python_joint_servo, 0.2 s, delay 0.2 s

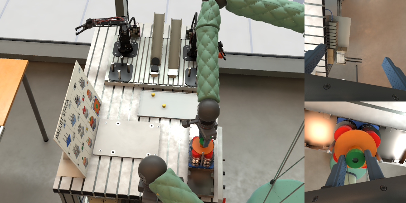R joints 92 18 -113 117 81 -69 -111, 560 93 113, 0 0 -100, 52 -86 0, 35. L joints 66 71 -62 110 84 -97 37, 697 482 277, 0 0 -100, 0 100 0, 110. Torso joints 782. Base. Camera 566 1105 1601, 13 -61 -78, -98 -20 0
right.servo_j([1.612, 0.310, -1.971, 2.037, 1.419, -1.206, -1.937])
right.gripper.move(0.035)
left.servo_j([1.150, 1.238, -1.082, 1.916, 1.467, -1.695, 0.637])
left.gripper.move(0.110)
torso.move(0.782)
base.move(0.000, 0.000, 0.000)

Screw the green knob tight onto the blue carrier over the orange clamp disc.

right.servo_j([1.564, 0.327, -1.924, 2.038, 1.389, -1.254, -1.031])
right.gripper.move(0.000)
left.servo_j([1.149, 1.239, -1.082, 1.916, 1.466, -1.694, 0.637])
torso.move(0.783)
